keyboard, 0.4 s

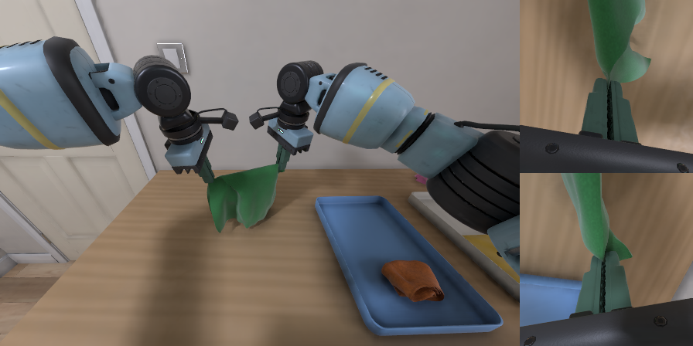R 59 233 418, -10 98 17, -50 -20 84, 2. L -122 226 345, 11 95 28, -4 29 -96, 2. Base. Head 0 32. Camera 1176, 0 53 85, 100 0 0

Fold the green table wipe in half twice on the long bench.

R> d14 r13 s1 i4 e13 j1 z3 L> a2 r9 w26 i2 q2 j2 z2
